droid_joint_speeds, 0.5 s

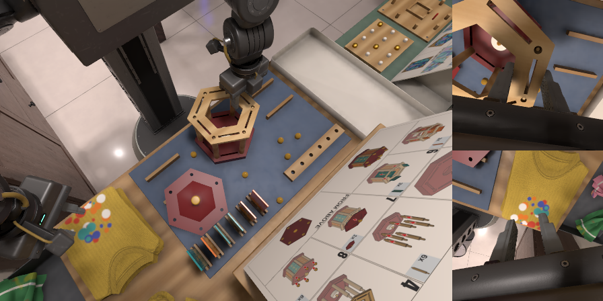R joints 130 53 -125 120 -77 20 117, 441 -379 241, 0 0 -100, 57 -82 0, 31. L joints 111 11 -110 119 -66 10 16, 424 78 164, 0 -1 -100, 1 100 -1, 38. Torso joints 727. Base. Camera 666 -186 703, -28 23 -93, 67 74 -1

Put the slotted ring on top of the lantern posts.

[0.00, 0.00, 0.00, 0.00, 0.00, 0.00, 0.00, 0.72, -0.02, -0.01, -0.01, 0.00, 0.00, -0.02, 0.00, 1.00, 0.000, 0.000, 0.000, 0.000]
